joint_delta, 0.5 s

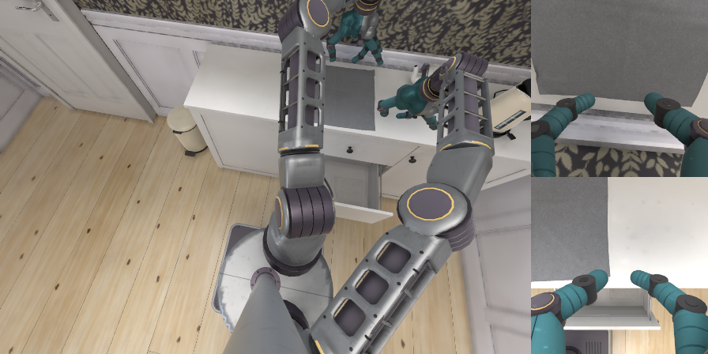R joints -57 89 37 32 138 -65 -103, 389 756 979, 0 34 -94, 100 0 0, 35, tips 0 -33 231, 37 164 206, 0 30 234, -37 164 206. L joints -71 -49 -110 57 -59 77 -50, 162 1065 972, 0 9 -100, -99 -11 -1, 80, tips 0 55 232, 37 -164 207, 0 -53 235, -37 -164 206. Torso joints 62. Camera -38 65 1739, -7 36 -93, 98 19 0

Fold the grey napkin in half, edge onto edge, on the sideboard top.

R499501501496501497498501t500500500i500500500m500501500r500500500 L450436483405468499402501t500500500i500499500m500499500r500500500
